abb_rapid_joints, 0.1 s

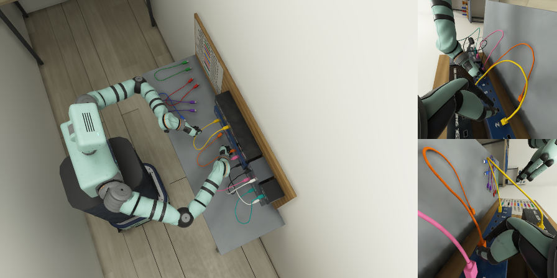R joints 58 52 -50 79 103 -43 -69, 645 -191 970, 68 0 -73, 1 100 1, 2, tips 16 28 104, 13 49 106, 6 38 53. L joints 69 30 -59 108 50 -87 28, 530 -22 1027, 66 26 -71, -36 93 0, 0, tips 13 -32 105, 14 -47 106, 5 -37 62. Torso joints 282. Base. Camera 285 -609 2576, 16 31 -94, 91 -42 2
T_ROB_R: MoveAbsJ [58.3,52.5,-50.1,79.2,102.9,-43.2,-69.4], vmax, fine, tool0;
T_ROB_R: g_MoveTo 2.4;
T_ROB_R: Set_thumb [15.6,28.1,103.6];
T_ROB_R: Set_index [13.2,48.7,105.6];
T_ROB_R: Set_middle [5.8,37.6,52.8];
T_ROB_L: MoveAbsJ [69.2,30.3,-59.3,107.8,50.1,-86.6,27.6], vmax, fine, tool0;
T_ROB_L: g_MoveTo 0.0;
T_ROB_L: Set_thumb [12.5,-31.9,104.9];
T_ROB_L: Set_index [13.8,-46.7,105.6];
T_ROB_L: Set_middle [5.1,-36.6,62.1];
Set_torso [281.9];
Set_base [0.0,0.0,0.0];

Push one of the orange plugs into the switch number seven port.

T_ROB_R: MoveAbsJ [58.4,52.0,-50.0,78.3,103.1,-43.3,-70.1], vmax, fine, tool0;
T_ROB_R: g_MoveTo 0.0;
T_ROB_R: Set_thumb [17.4,58.2,88.0];
T_ROB_R: Set_index [20.4,16.3,85.7];
T_ROB_L: MoveAbsJ [69.2,30.3,-59.3,107.9,50.1,-86.7,27.6], vmax, fine, tool0;
T_ROB_L: Set_thumb [12.7,-31.9,104.9];
T_ROB_L: Set_middle [5.3,-36.6,62.5];
Set_base [-0.2,0.0,0.0];
